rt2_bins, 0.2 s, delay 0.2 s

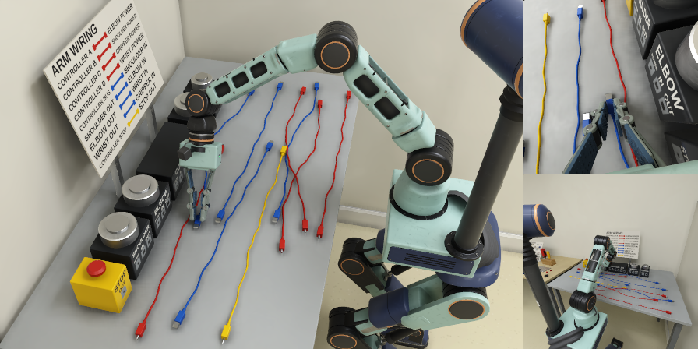R 574 172 29, -5 50 -86, 100 9 0, 13. Base. Camera 188 1059 1055, 17 -71 -68, -97 -24 0

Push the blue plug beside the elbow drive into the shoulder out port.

0 127 128 137 126 128 102 255 128 128 128
